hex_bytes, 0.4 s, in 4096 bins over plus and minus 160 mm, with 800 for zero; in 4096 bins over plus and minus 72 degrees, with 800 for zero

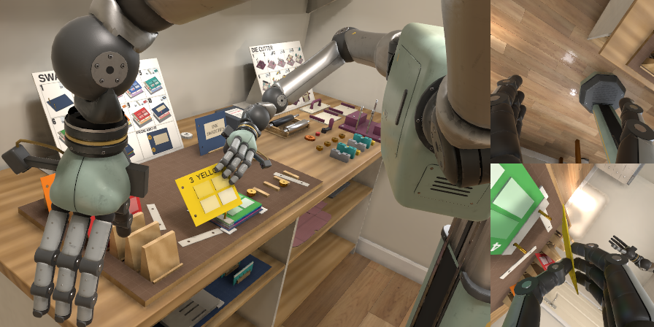R 19 476 932, -29 32 -90, 50 -75 -43, 0, tips 0 -8 144, 23 7 146, 0 8 146, -23 6 146. L -122 341 409, 0 100 0, 16 0 99, 126, tips 0 76 145, 23 -74 147, 0 -74 147, -23 -74 147. Base. Camera 610, 6 43 90, 99 -14 0

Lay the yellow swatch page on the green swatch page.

9366804D2691852B85FFD8008008008008008008008008008008008008008047FE800800800000800800800800800800800800800800800800800800800
